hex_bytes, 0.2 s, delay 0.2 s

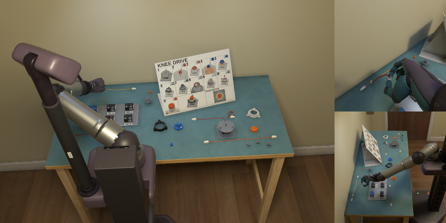R -493 1307 1470, -30 79 53, 86 -3 52, 2, tips 20 33 107, 20 55 109, 7 45 62, -10 43 56, -22 42 51. Base. Camera 1429, -5 72 69, 100 7 0

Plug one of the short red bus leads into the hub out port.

7677A581790D8096A5FFF7F28007FB800800800800800800800800800800800800800800800
